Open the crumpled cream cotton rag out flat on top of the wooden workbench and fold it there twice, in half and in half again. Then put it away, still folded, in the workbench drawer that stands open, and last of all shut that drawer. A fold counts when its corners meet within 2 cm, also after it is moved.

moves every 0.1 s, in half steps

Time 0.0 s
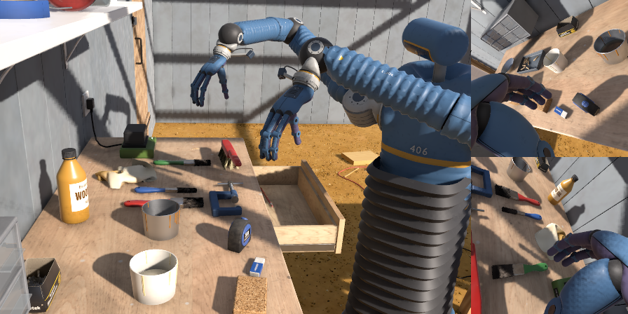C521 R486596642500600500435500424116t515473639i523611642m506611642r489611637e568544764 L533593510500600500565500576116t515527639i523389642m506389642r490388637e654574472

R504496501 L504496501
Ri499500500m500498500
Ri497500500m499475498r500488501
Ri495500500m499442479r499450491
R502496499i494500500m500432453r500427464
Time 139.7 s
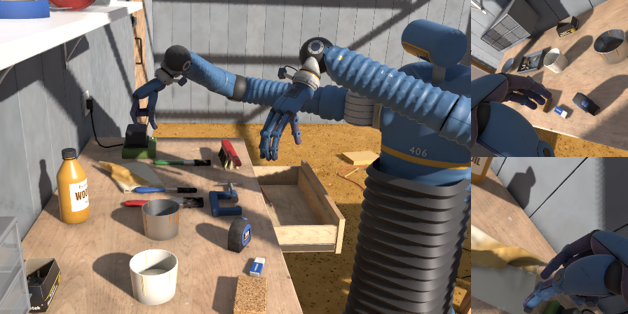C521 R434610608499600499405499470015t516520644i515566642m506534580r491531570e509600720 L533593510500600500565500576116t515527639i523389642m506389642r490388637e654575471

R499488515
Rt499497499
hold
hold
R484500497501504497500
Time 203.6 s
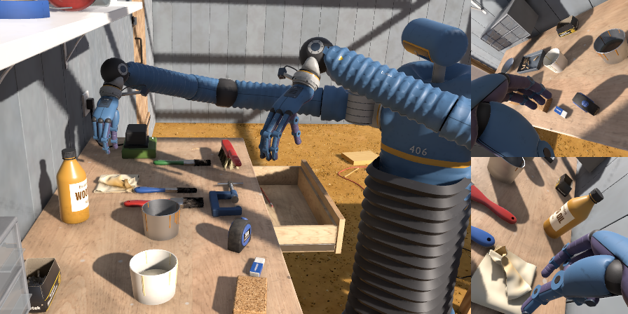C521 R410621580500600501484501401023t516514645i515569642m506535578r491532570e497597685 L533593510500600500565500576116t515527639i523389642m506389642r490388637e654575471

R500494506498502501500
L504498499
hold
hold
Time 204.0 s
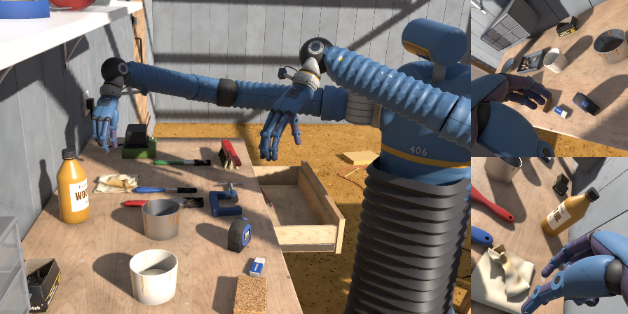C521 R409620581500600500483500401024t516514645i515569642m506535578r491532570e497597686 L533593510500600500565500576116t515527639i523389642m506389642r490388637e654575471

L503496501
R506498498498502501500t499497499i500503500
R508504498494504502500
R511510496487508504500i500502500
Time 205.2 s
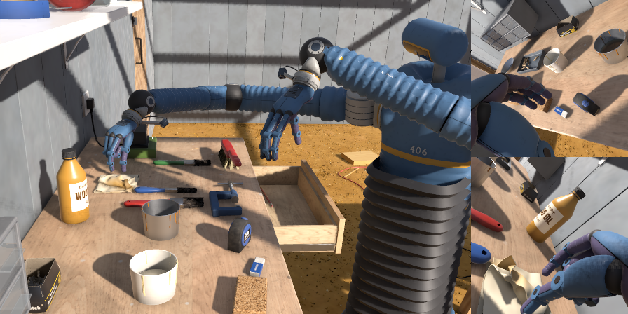C521 R416637575487594468464466413026t516512644i515572642m506535578r491532570e504607709 L533593510500600500565500576116t515527639i523389642m506389642r490388637e654576471

R504530501
R501516497
R498502492e495502485
R494496481e488500470
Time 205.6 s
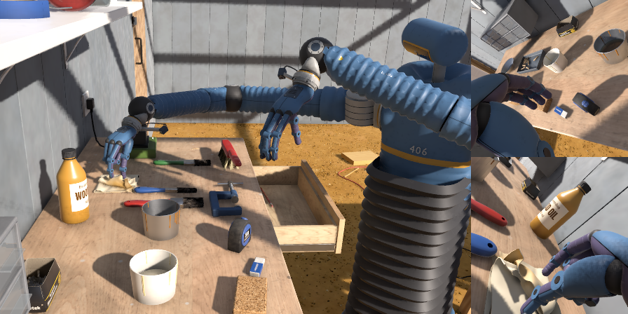C521 R415640574487594468464465414026t516512644i515572642m506535578r491532570e504608709 L533593510500600500565500576116t515527639i523389642m506389642r490388637e654575471

R489494472
R485496467
R482494464 L503496501
R482494464
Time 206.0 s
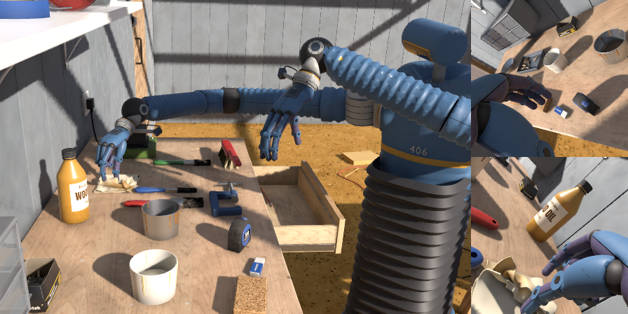C521 R411640567487594468464466413026t516512644i515572642m506535578r491532570e501608701 L533593510500600500565500576116t515527639i523389642m506389642r490388637e654575471

R484496463
R484496465
R484494465
R484494465
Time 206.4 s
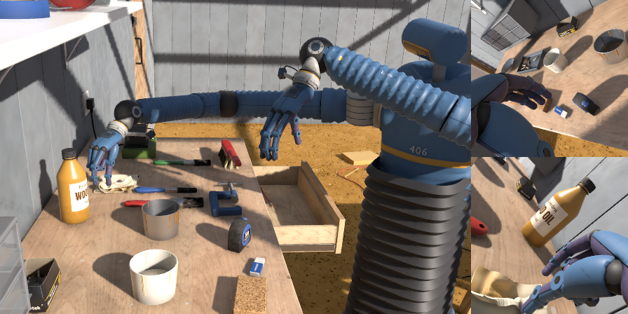C521 R407641559487594468464466413026t516512644i515572642m506535578r491532570e499610692 L533593510500600500565500576116t515527639i523389642m506389642r490388637e654575471

R484496469
R490498476e495502464
R496498487
R501486496
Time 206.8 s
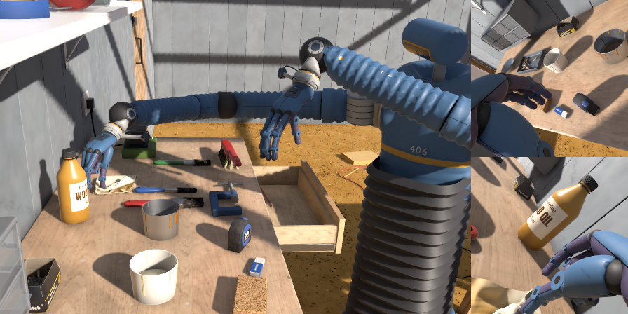C521 R404641555487594468464466413026t516512644i515572642m506535578r491532570e497609686 L533593510500600500565500576116t515527639i523389642m506389642r490388637e654575471

R503468501
R505446509504498501500t498502500i500497500m500499502
R508432525510494499500t498505501i500495499m500499501r500500499
R512432542517488494500t498501500i500499500m500499502r500499500
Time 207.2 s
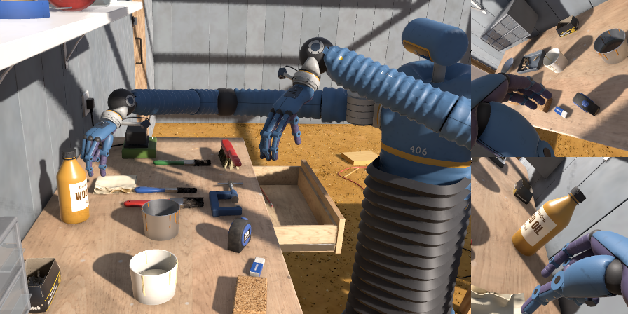C521 R405631559489595472466470411022t516514645i515568642m506535578r491532570e497606685 L533593510500600500565500576116t515527639i523389642m506389642r490388637e654575471

R516446562525482492500t499503500i500497499
R518458570530480490500t499499499i500501500r500500501e499468490
R518462574531480492500t499500500
R517466564527482493500i500501501
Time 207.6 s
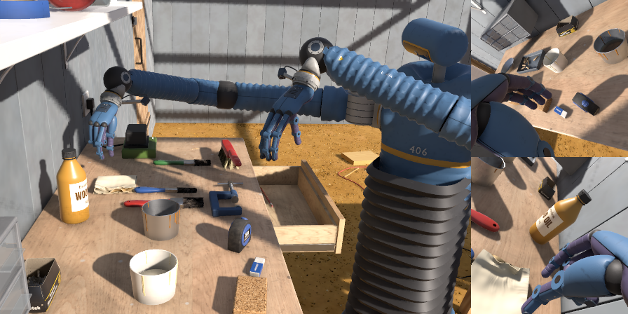C521 R408623574497600492478491403024t516513644i515569642m506535579r491531571e497600686 L533593510500600500565500576116t515527639i523389642m506389642r490388637e654575471

R513474546521486493500
R511482526513492496500
R506490511
hold
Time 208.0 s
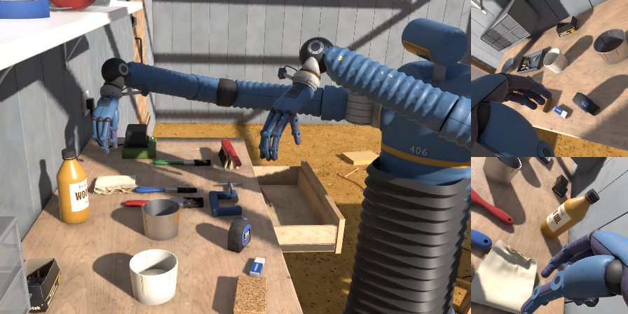C521 R410620580500600499483499401024t516513645i515569642m506534579r491532571e497597685 L533593510500600500565500576116t515527639i523389642m506389642r490388637e654575471

R503496501502500499500
hold
R504494499
R502498493498500501500t499503500i500497500
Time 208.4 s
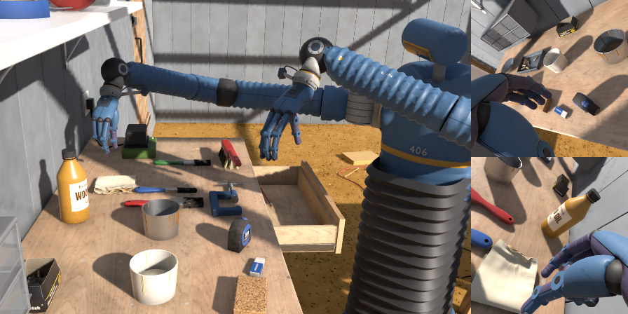C521 R410621580500600500483500401024t516513645i515569642m506534579r491532571e497597685 L533593510500600500565500576116t515527639i523389642m506389642r490388637e654575471

R500506481494498502500t499502500i500497499r500500499
R496520461490496501500t499504500i500495499m501500499r500500497
R493534439484494501500t499502500i500499500m500500502r500499500
R490542423480494502500i500499500m500500502r500500501
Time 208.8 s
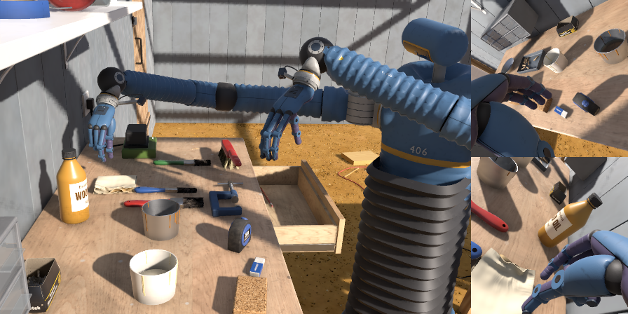C521 R408625571500600493486493401020t516515645i515564642m506535578r491531569e496600680 L533593510500600500565500576116t515527639i523389642m506389642r490388637e654575471

R488546418480492504500t498504500i500497499m500499499r500501499e492530435
R490544423480492504500t499500500i500500501m501499502r500501500
R492542435482494504500t499504500i500497499m501499500r500500499
R495540453488498502500t499501500i500503501m500499502r500499502
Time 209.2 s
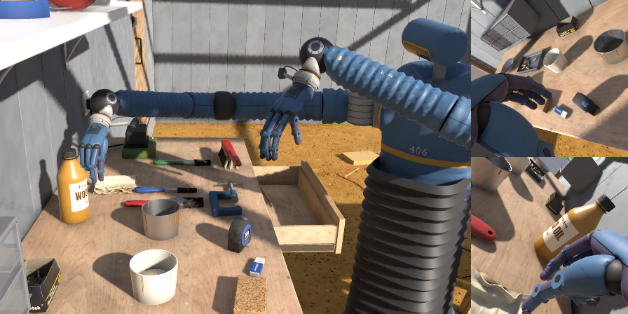C521 R405637553499598478491478403018t517516645i515563641m507535578r491532569e495606670 L533593510500600500565500576116t515527639i523389642m506389642r490388637e654575471

R499534471494498502500t498501500i500502500
R502526487r500500501
R504518494
R505508496
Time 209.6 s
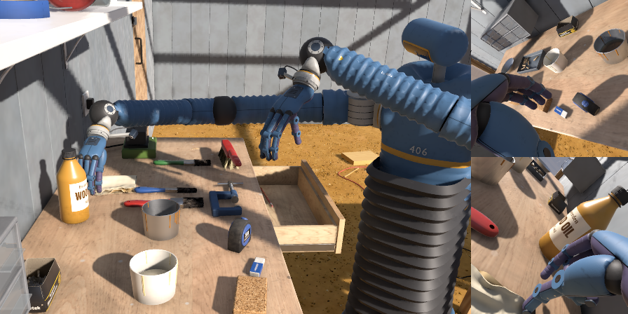C521 R405643550498597477492477403020t516516645i515566642m506535579r491531571e495610667 L533593510500600500565500576116t515527639i523389642m506389642r490388637e654575471

hold
R506488500
R509474501
R529464505
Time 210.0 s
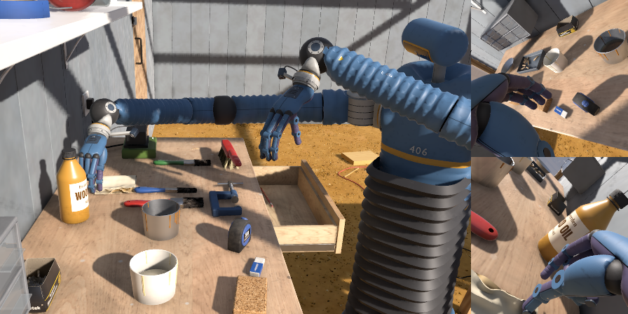C521 R406640550498597477492477403020t516516645i515566642m506535579r491531571e495610667 L533593510500600500565500576116t515527639i523389642m506389642r490388637e654575471

R560464510e503492547
R580476514e507496567
R588490513e509500566
R573510510
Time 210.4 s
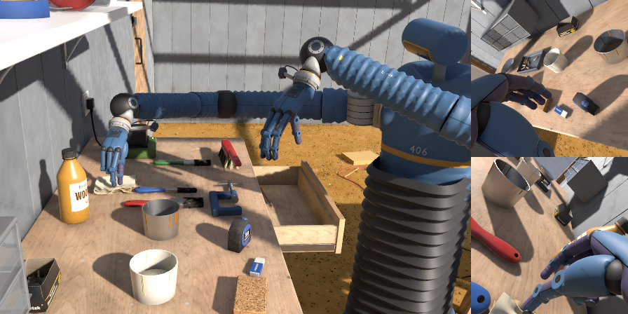C521 R422637553497597477492476403020t516516645i515566642m506535579r491531571e497608682 L533593510500600500565500576116t515527639i523389642m506389642r490388637e654575471

R545522502
R522526495499500498500
R507520496
R504510499
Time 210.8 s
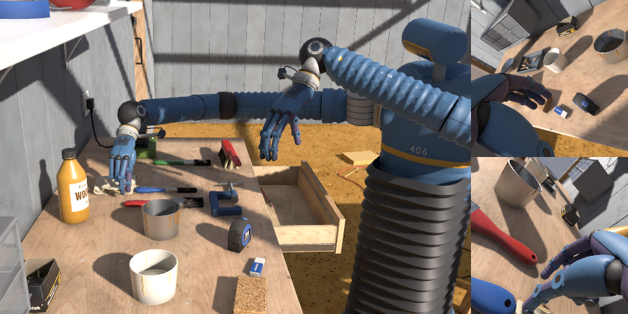C521 R426643552498597476492476403020t516516645i515566642m506535579r491531571e498610686 L532593510500600500565500576116t515527639i523389642m506389642r490388637e654575472

hold
R503488503
R500476506
R490466520
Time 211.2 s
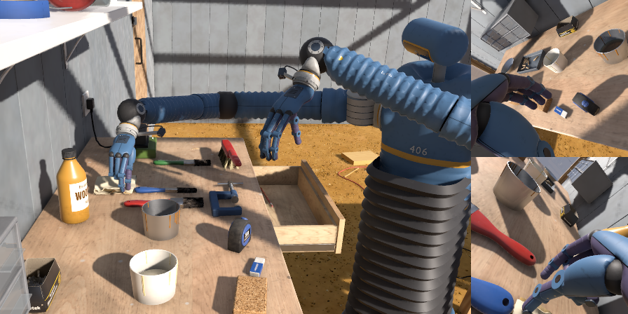C521 R425641553498597476492476403020t516516645i515566642m506535579r491531571e498610686 L533593510500600500565500576116t515527639i523389642m506389642r490388637e654575471

R477466545
R463474569
R456486584e506498525
R460502578e505500522
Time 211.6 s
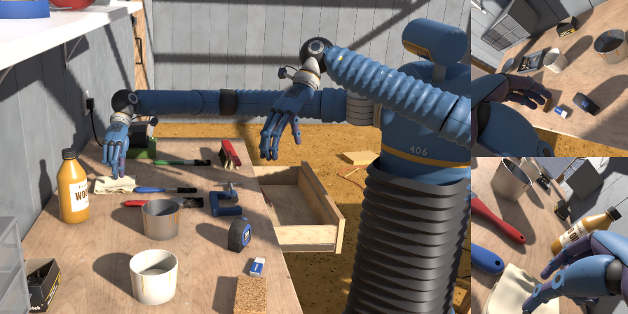C521 R417637568498597476492476403020t516516645i515566642m506535579r491531571e499608691 L533593510500600500565500576116t515527639i523389642m506389642r490388637e654575471

R470512558
R485518532
R496518514
R501510504
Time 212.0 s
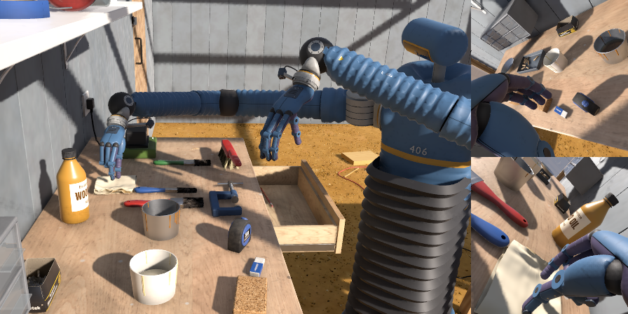C521 R413642574498597476492476403020t516516645i515566642m506535579r491531571e500609695 L533593510500600500565500576116t515527639i523389642m506389642r490388637e654575471

R502500506
R504496511
R503496516
R503494516
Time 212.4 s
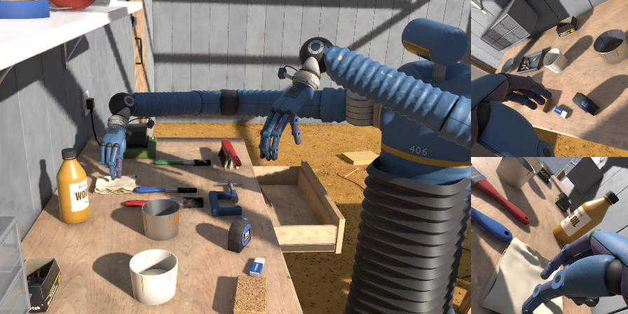C521 R413642577498597476492476403020t516516645i515566642m506535579r491531571e500610697 L533593510500600500565500576116t515527639i523389642m506389642r490388637e654575471

R502494514
R502486508
R503472503
R502452499506502500500t499496499i500505500
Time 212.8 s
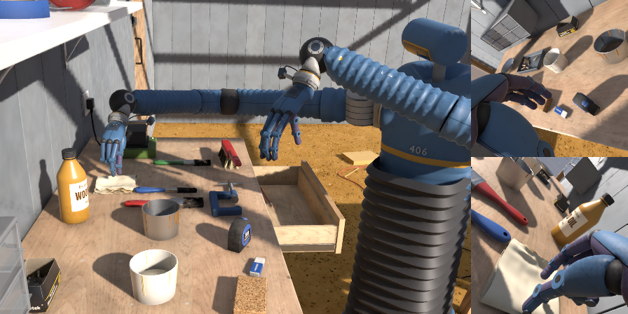C521 R413639578498597477492477403020t516516645i515566642m506535579r491531571e500609698 L533593510500600500565500576116t515527639i523389642m506389642r490388637e654575471

R499434496512506498500
R496428493520508498500e486466450
R496432493527508498500t499498500e485460440
R496442493527508498500
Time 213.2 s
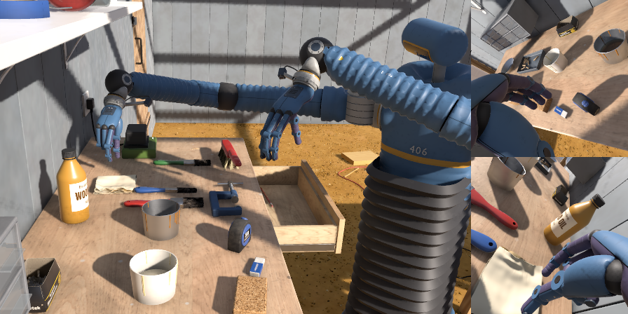C521 R412626578499600492486492401025t516512644i515571642m506535579r491531571e498602690 L533593510500600500565500576116t515527639i523389642m506389642r490388637e654575471

R498458494520508498500
R499474498512506498500
hold
R503494501503500501500 L503496501
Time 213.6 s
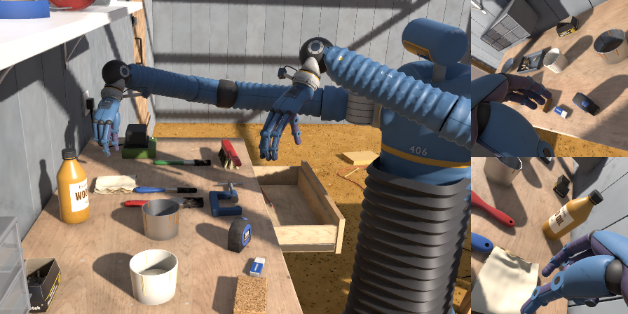C521 R411622578501600500483500402026t516512644i515571642m506534579r491531571e497598684 L533593510500600500565500576116t515527639i523389642m506389642r490388637e654575472

hold
hold
R508504487502496499500t499497499i500503500
R516518472504490501500
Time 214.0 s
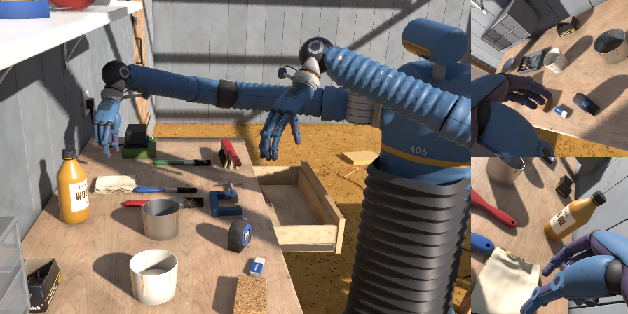C521 R412623576500600501485501401027t516511644i515572642m506534579r491532571e497598683 L533593510500600500565500576116t515527639i523389642m506389642r490388637e654575471

R526536452509482501500
R534550436513476500500t499498500 L504496499
R533558435512476498500e491512427 L504496499
R530556444510480499500
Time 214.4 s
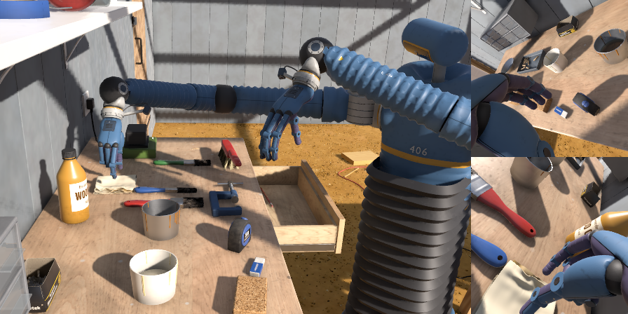C521 R418635564500600509501509400029t516509644i515574642m506534579r491532571e495601673 L532593509500600500565500576116t515527639i523389642m506389642r490388637e654575471

R519548469506486500500
R512546486
R506534498 L503496503
R504520501
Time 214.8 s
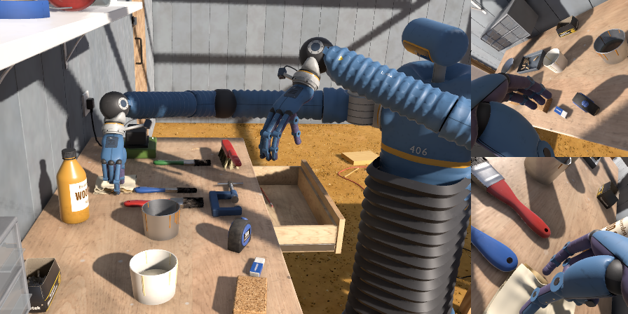C521 R420644561500599511506511401030t516509644i515574642m506534579r491532571e495604669 L532593510500600500565500576116t515527639i523389642m506389642r490388637e654575472

R502506499
R504500499
L504496499
Rt499501500i500499500
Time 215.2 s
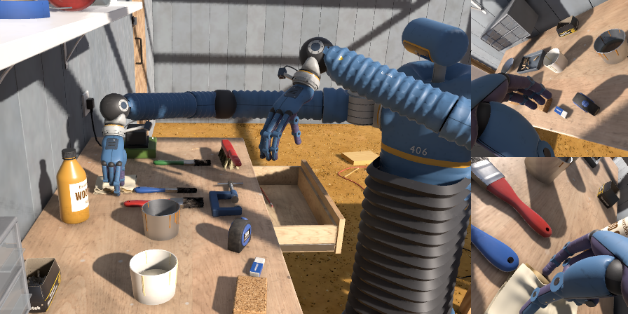C521 R420645561500599511505511401029t516509644i515573642m506534579r491532571e495605669 L533593510500600500565500576116t515527639i523389642m506389642r490388637e654575472

Rt499505500i500496500
hold
Rt499505500i500496500
Rt499505500i500496500
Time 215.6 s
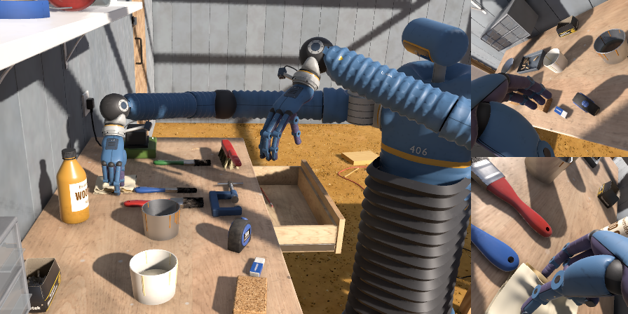C521 R420645561500599511505511401023t516514644i515569642m506535579r491532571e495605669 L533593510500600500565500576116t515527639i523389642m506389642r490388637e654575472

Rt499505500i500496500
Rt498505500i500496500
Rt498505500i500496500
Rt499505500i500496500
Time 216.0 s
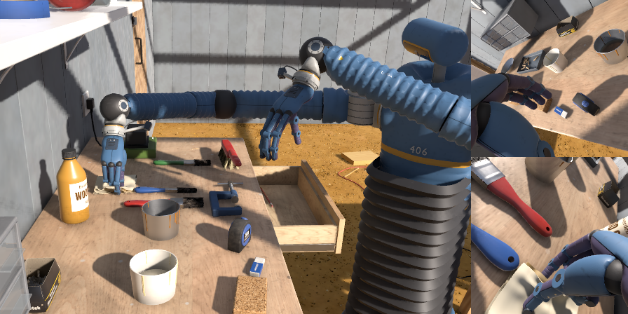C521 R420645561500599511505511401017t516518644i515564642m506535579r491532571e495605669 L533593510500600500565500576116t515527639i523389642m506389642r490388637e654575472

Rt499505500i500496500
Rt499505500i500496500
Rt499505500i500496500
Rt499505500i500496500
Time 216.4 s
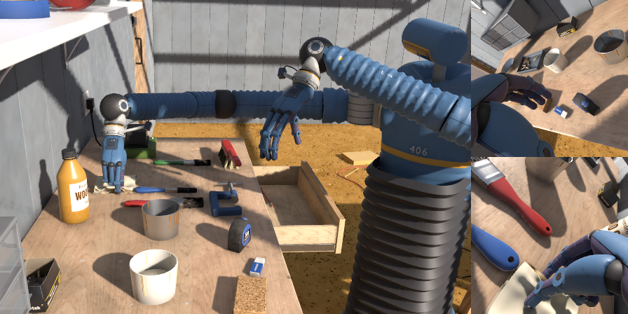C521 R420645561500599511505511401011t516521645i515560642m506535579r491532571e495605669 L533593510500600500565500576116t515527639i523389642m506389642r490388637e654575472

Rt499505500i500495500
Ri500495500
Rt499505500i500495500
Ri500495500
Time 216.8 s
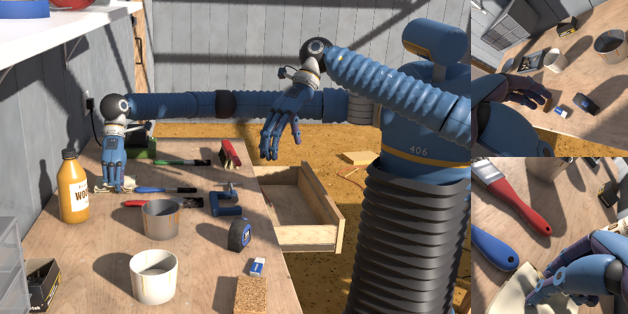C521 R420645561500599511505511401007t516524645i515555642m506535579r491532571e495605669 L533593510500600500565500576116t515527639i523389642m506389642r490388637e654575472

Ri500495500
Rt499504500i500495500
Ri500494500
Ri500494500
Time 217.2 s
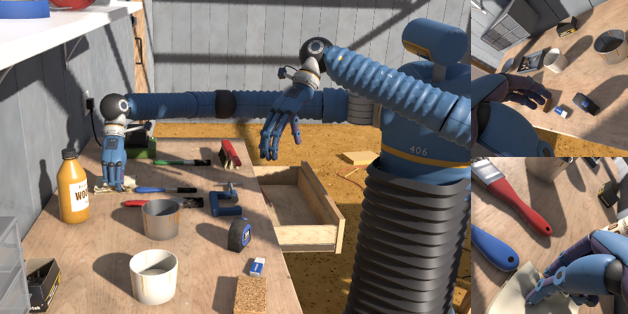C521 R420645561500599511505511401001t516526645i516549643m506535579r491532571e495605669 L533593510500600500565500576116t515527639i523389642m506389642r490388637e654575472

Rt499504499i500494499
Ri500494499
Rt499504499
Rt499505500i500496500
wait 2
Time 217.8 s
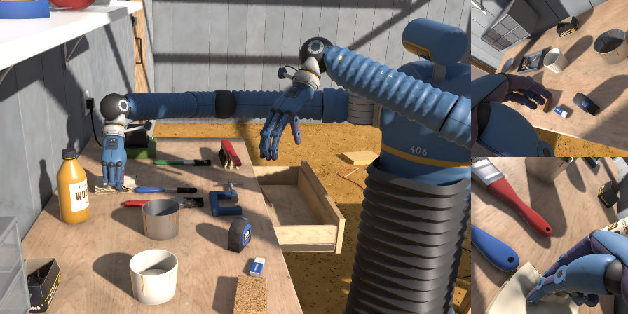C521 R420645561500599511505511401000t516527644i515544644m506535579r491532571e495605669 L533593510500600500565500576116t515527639i523389642m506389642r490388637e654575472

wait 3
Rt499501500i501496498
Rt500512499i503486493m500499499r500500498
Rt500524498i505476487m501500496r500500496
Rt501533496i506470482
Rm501500496r500500496
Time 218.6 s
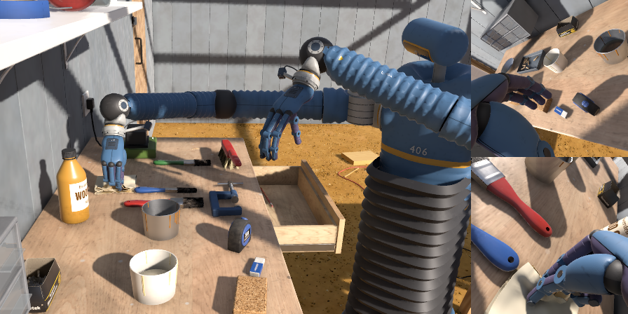C521 R420645561500599511505511401000t516528644i515543643m506535578r491532567e495605669 L533593510500600500565500576116t515527639i523389642m506389642r490388637e654575472

Rm500500496r500501496
hold
Rr500501497
Rm501500496r500501497
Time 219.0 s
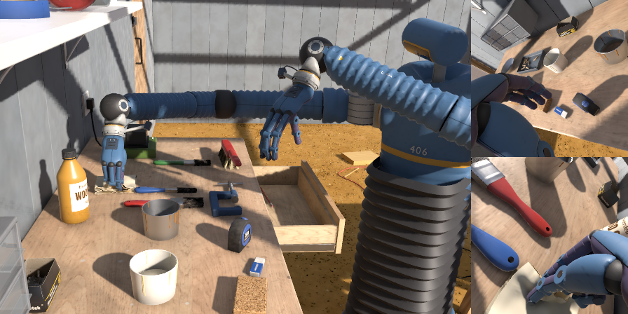C521 R420645561500599511505511401000t516528644i515543643m506536576r491533563e495605669 L533593510500600500565500576116t515527639i523389642m506389642r490388637e654575472

Rr500501497
R503490501r500501497
R503482503r500501497
R504470505r500502498
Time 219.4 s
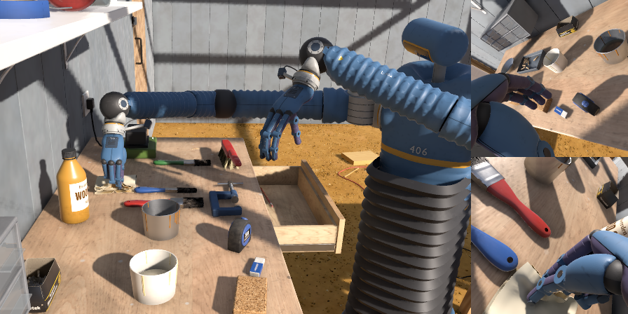C521 R420643561500599511505511401000t516528644i515543643m506536576r491534559e495604669 L532593510500600500565500576116t515527639i523389642m506389642r490388637e654575472

R502464508
R502466506
R504476505
R505486503
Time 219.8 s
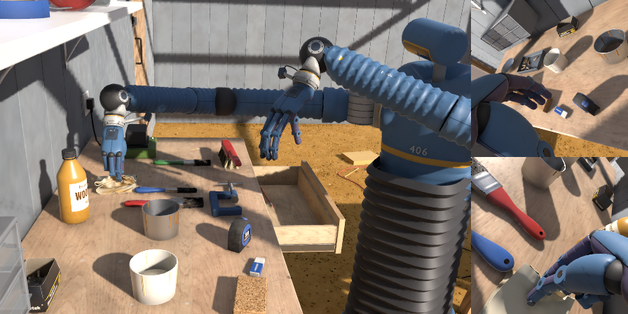C521 R420638562500599511505511401000t516528644i515543643m506536576r491536558e495603670 L533593510500600500565500576116t515527639i523389642m506389642r490388637e654575472

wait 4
R503494501
hold
R503496501
R503496501
hold
hold
